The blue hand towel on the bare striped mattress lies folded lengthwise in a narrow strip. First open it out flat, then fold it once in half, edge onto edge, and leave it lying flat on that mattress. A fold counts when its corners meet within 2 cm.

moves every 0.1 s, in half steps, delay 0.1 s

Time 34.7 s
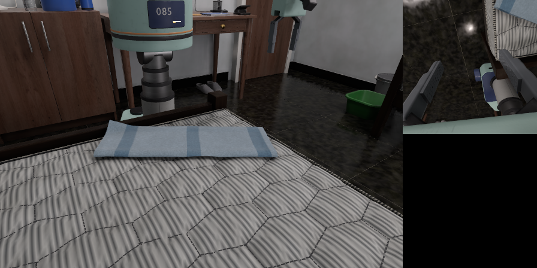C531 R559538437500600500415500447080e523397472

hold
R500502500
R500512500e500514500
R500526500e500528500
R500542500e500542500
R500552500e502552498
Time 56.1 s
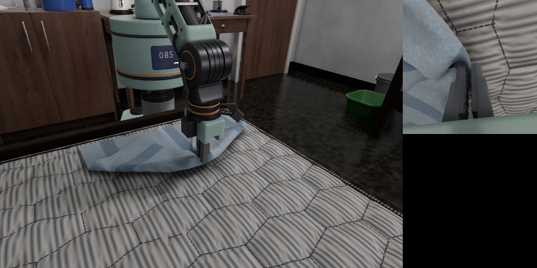C531 R504591364500600501552501415004e465472426

hold
R500502500498500500500
hold
hold
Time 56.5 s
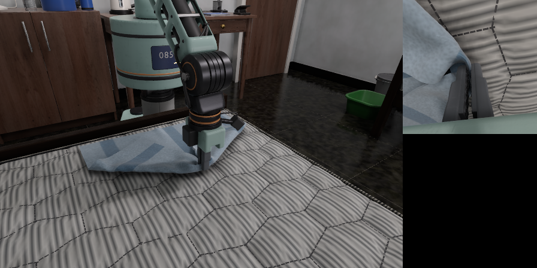C531 R504595363500600500552500415004e466475426

hold
hold
hold
R500500500500500500514
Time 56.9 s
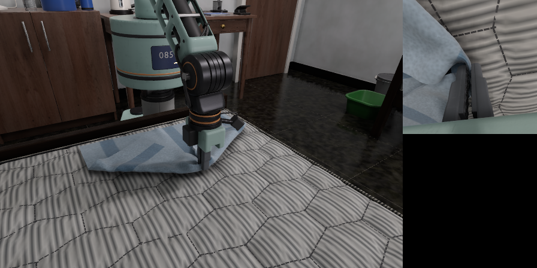C531 R504595363500600500552500415004e466475426

hold
hold
hold
hold
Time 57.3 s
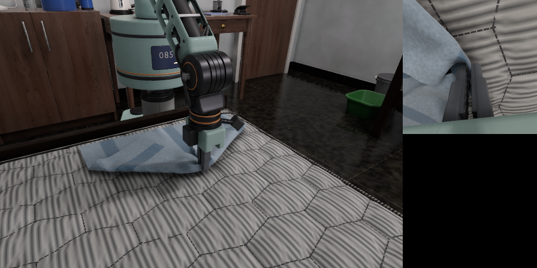C531 R504595363500600500552500415009e466475426

hold
R498498500500500500528
R500488500
R498476502500500500522
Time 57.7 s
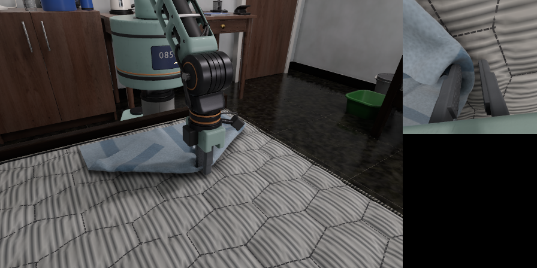C531 R504594363500600500552500415039e466474426

R499458504
R498432502500500500505
R497416521500498500500
R493416551500494500500
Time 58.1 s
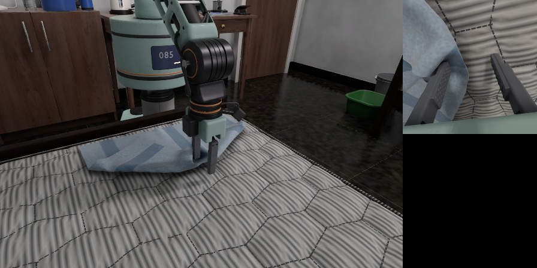C531 R504585363500600500552500415056e464465427

R490436586500490500500
R490462611500486500500
R486484624502484500500
R485490628502482500500
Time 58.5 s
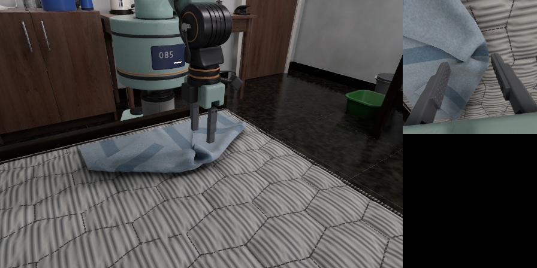C531 R502575379500600499558500418056e461445432

R485490626502484500500
R486492624500484500500
R490492605500488500500
R493494579502490500500
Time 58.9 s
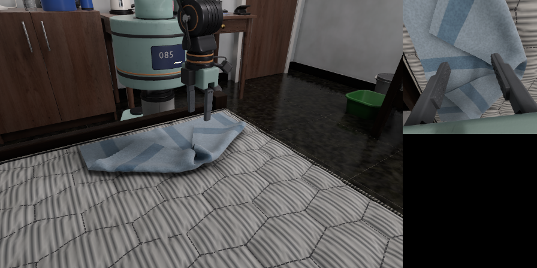C531 R500574402500600499566499425056e463432438

R494496546
R497498521
hold
hold
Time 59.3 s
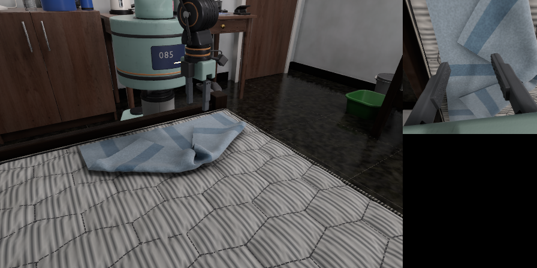C531 R499573410500600500568500427056e464430440

R500500500
R500500500500498500497
R504514501500494500500
R512536499500488500500
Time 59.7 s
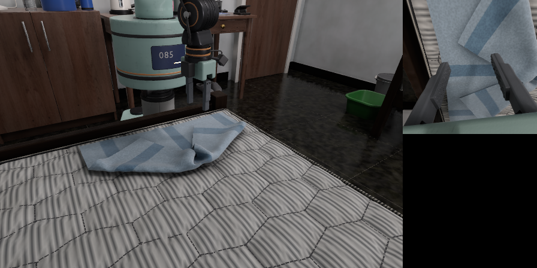C531 R499573410500600500569500427056e464430439

R520560500500480500492
R526576496500474500491
R524572497498476500500
R518560498498482500500
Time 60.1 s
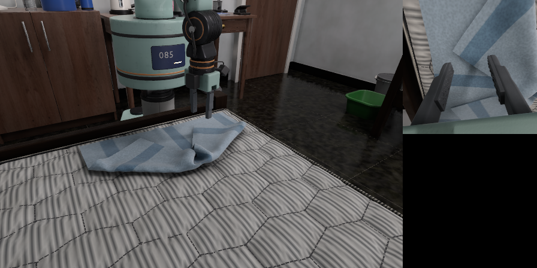C531 R503584410500600501577500437046e469441435

R510544500
R504534499500496500492
R500524500
R500512500500500500492
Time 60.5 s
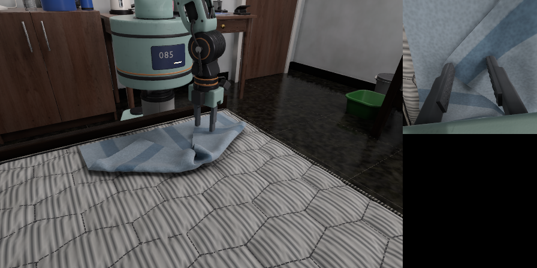C531 R505593409500600500581500442038e472447433

R500506500
R500506500500500500490
R500506500
R500506500500500500490
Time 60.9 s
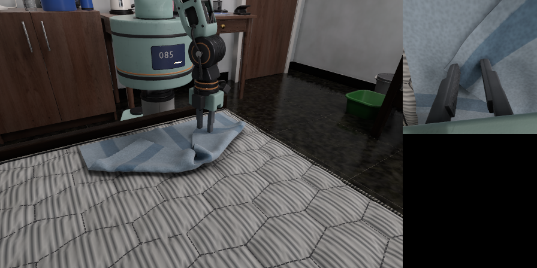C531 R505594409500600500581500441021e472448433

R500506500500500500490
R500506502500500500494
R500504500500500500495
hold
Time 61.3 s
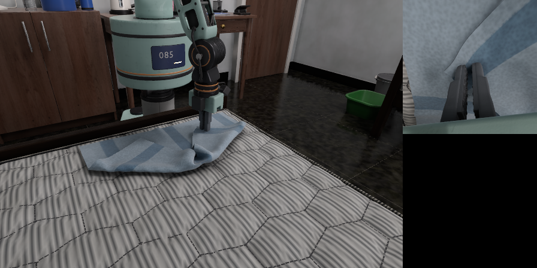C531 R505595409500600500581500442001e473449433

hold
R500498500
hold
hold
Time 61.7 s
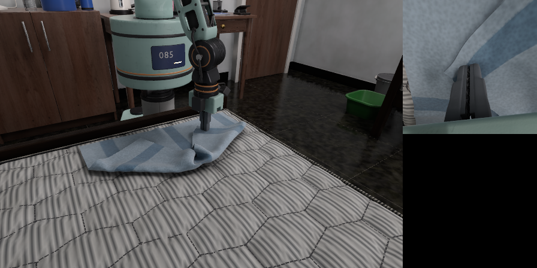C531 R505595409500600500581500442001e473449432

R500496500
R500490500
R502480500
R505468497500500500495
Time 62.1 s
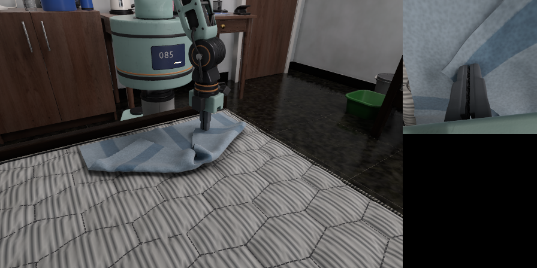C531 R505594409500600500581500442001e472448433

R507462496
R509462494
R507472496
hold
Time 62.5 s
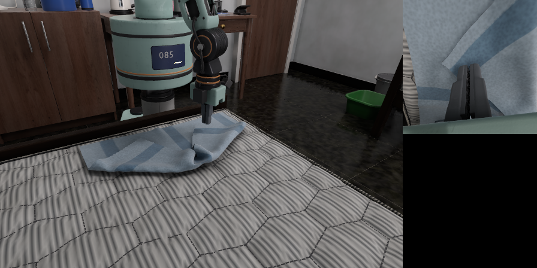C531 R506589408500600500581500441001e471444434

hold
hold
hold
hold
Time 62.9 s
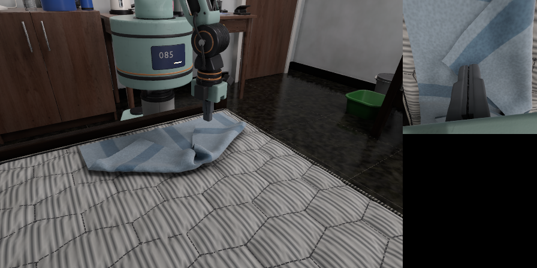C531 R506587408500600500581500442000e470443434

R498502500500500500517
R497506503500500500540
R495510505500500500540
R495512505500500500540
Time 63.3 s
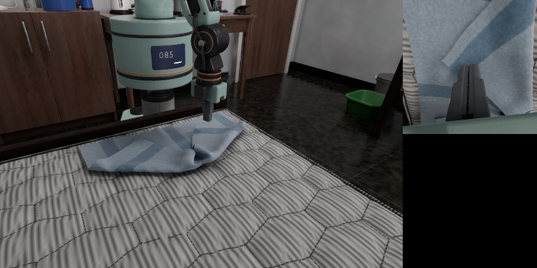C531 R506588408500600500581500442001e471444434

R497514505500500500537
R499518504
R500522502
R498522500500500500492
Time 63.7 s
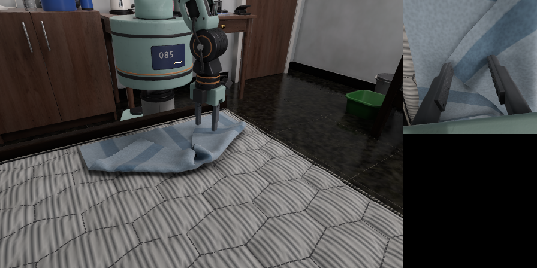C531 R505591409500600500581501442046e472446433

R498516500
R498510500500500500490
R498508500500500500490
R500508500500500500490
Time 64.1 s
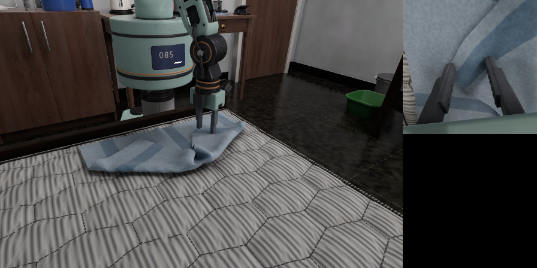C531 R505594409500600501581500442035e472448433

R500508500500500500490
R500508500500500500490
R498506500500500500490
R498506500498500500491
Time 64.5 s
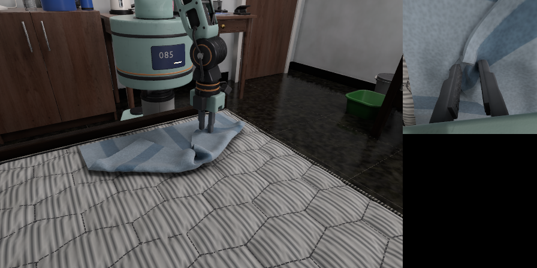C531 R505595409500600501581500442016e473449432

R500504500498500500492
hold
hold
hold
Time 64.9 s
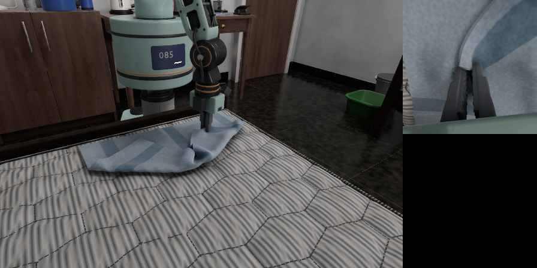C531 R505596409500600500581500442006e474449433

hold
R500498500
R500494500
R500488500
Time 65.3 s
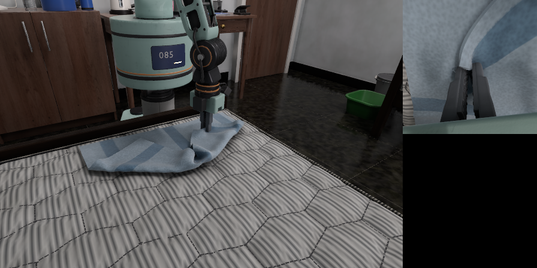C531 R505595409500600500581500442006e474449433

R504476499
R507466496
R509460496
R507464494
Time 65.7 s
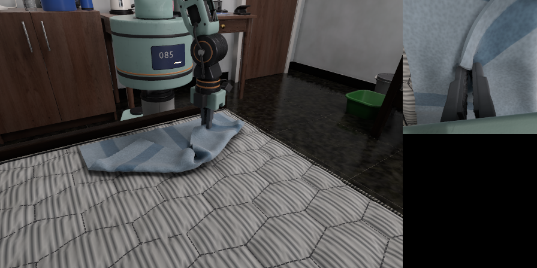C531 R506591409500600500581500442006e472445434

R503476497e480488500
R502488498502500500500e483498498
Re491502498
hold
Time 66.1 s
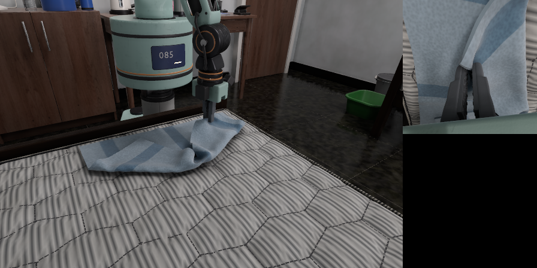C531 R507587408500600500581500442006e470444434

hold
hold
hold
hold
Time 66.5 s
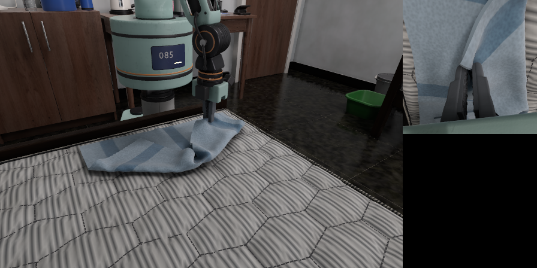C531 R507587408500600500581500442006e470444434

R513490495500498500500
R530478485500496500500
R553466472500492500500
R569462462500490500500
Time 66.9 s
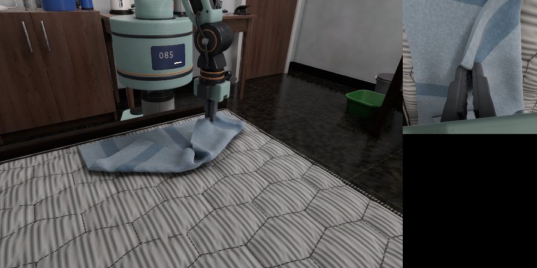C531 R510585406500600500582500443006e470444434

R584468455500486500500
R592478451500486500500
R595496448500484500500
R595512448500484500500
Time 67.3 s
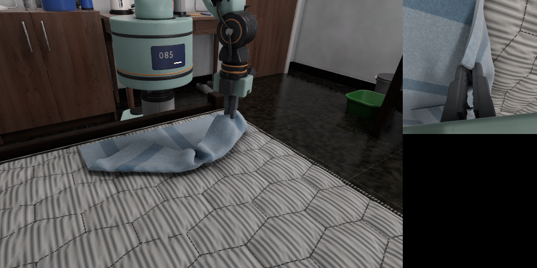C531 R525579398500600501587501450006e476450433

R588534452500484498500
R577548458498486498500
R557554469498488498500
R538552479498490500500
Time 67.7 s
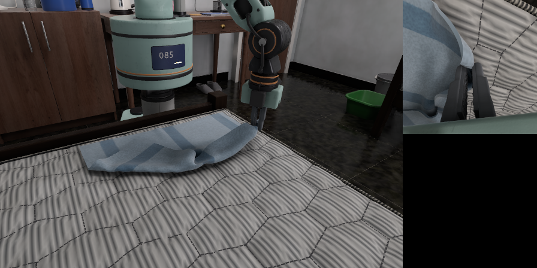C531 R541586389500600501591500458006e485465432

R522546487
R513538493
R506524499
hold
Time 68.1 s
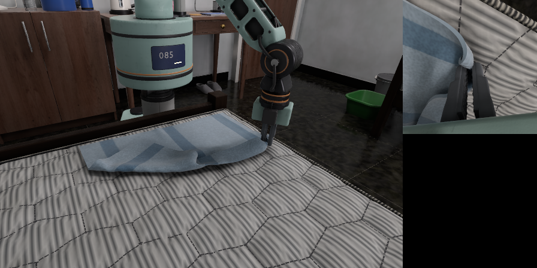C531 R545594387500600500592501462006e488474432

hold
hold
hold
R500500500500498500512
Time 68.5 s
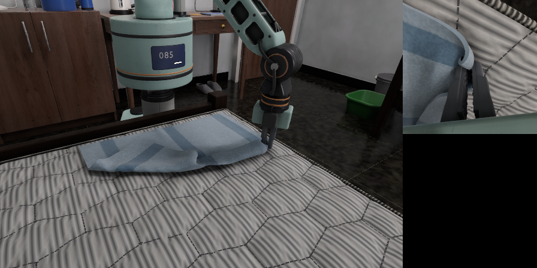C531 R545595387500600500592500462006e488474432

hold
hold
hold
R498496500500500500528
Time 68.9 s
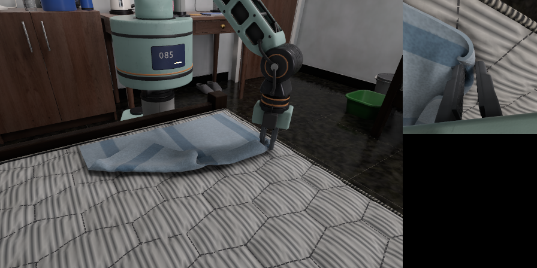C531 R545595387500600500593500462018e488474432

R498484500
R498470500500500500521
R496454501
R494430499500502500505
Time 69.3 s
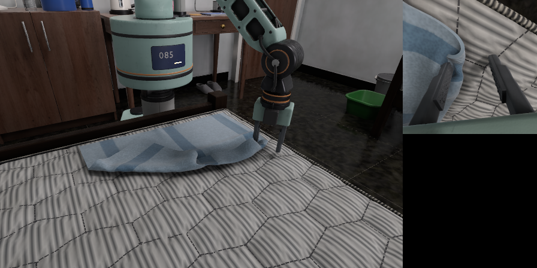C531 R545591387500600500593500463051e487470432

R473416500500508500500
R446420498500514500500
R413444497500522500500e431428495
R390470496500528500500
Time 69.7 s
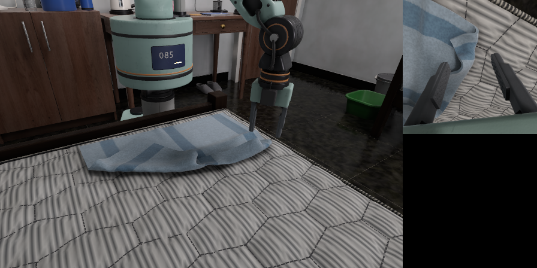C531 R539577387500600500590500457056e480456432

R379490498502532500500
R376494497502532500500
R376496497500532500500
R374496497500532500500
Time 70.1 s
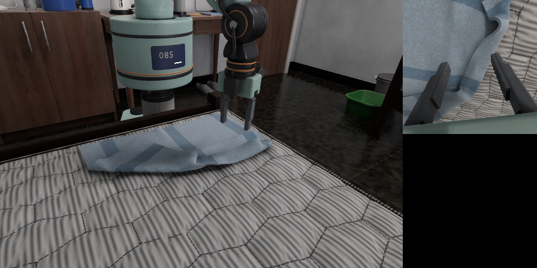C531 R517575386500600500580500440056e466448432

R374494497500532500500
R374494497500532500500
R376494497500532500500
R378494496500532500500
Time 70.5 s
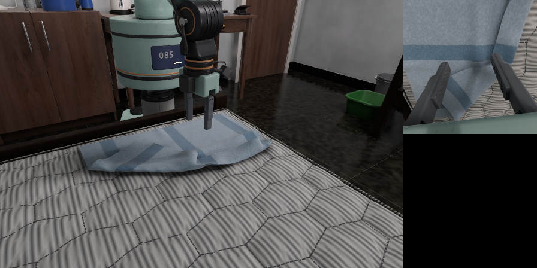C531 R494574386500600499566499425056e453441433

R376496497502532500500
R376496497502532500500
R378496496500532502500
R387496496500530502500
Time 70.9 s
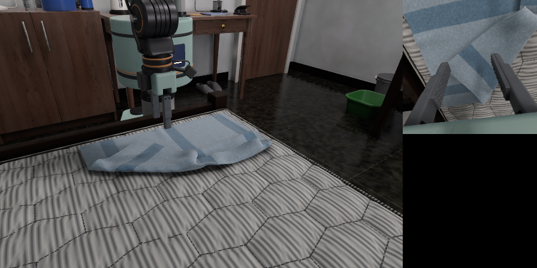C531 R472574385501600500550500413056e440438435

R409496498500524500500
R434496498500516500500
R463498500500508500500
hold
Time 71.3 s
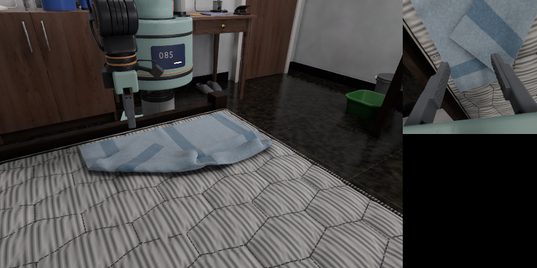C531 R456573384500600500537500407056e433437437

hold
hold
R506514501500506500497
R515530501500512500494
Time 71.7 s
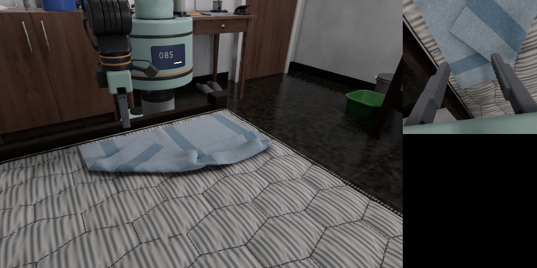C531 R455573384500600500536500407056e433438436

R523550501500518500500
R529560500500520500490
R529564502500522500500
R527560502500520500500
